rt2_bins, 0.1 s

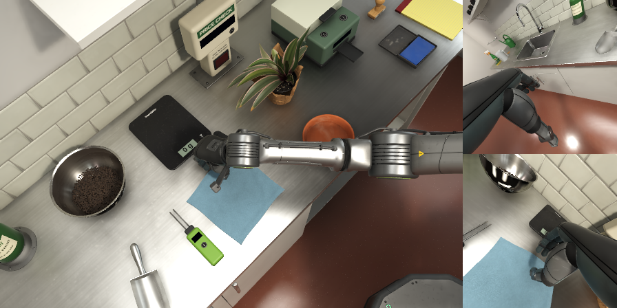R 791 -452 963, -4 3 -100, 79 -61 -5, 38, tips 18 27 148, 25 83 149, 5 83 149, -15 84 145, -33 87 130. L 729 266 1124, 0 0 -100, -100 0 0, 114, tips 18 13 147, 25 -124 148, 5 -124 149, -15 -125 145, -33 -123 122. Camera 655 -10 2009, 8 -42 -90, -100 -2 -8

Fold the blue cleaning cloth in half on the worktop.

0 131 128 123 128 128 128 170 128 128 128 128 128 128 128 128 128 128 128 128 128 128 128 128 128 128 128 128 128 0 128 128 128 128 128 128 128 128 128 128 128 128 128 128 128
